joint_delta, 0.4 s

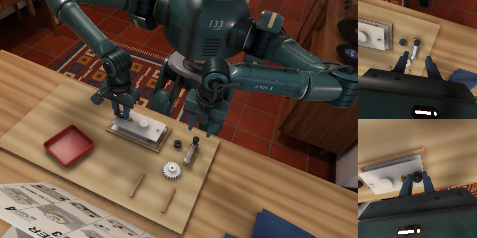R joints 114 35 -116 114 -76 72 73, 400 -122 60, 0 0 -100, -1 -100 0, 26. L joints 111 41 -98 114 106 -89 72, 396 140 133, 0 0 -100, -1 100 0, 45. Torso joints 360. Base. Camera 875 207 737, -62 -17 -77, -39 91 11

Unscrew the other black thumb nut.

R477507531498488523063475 L501501501499502499499500 T498 B500500500
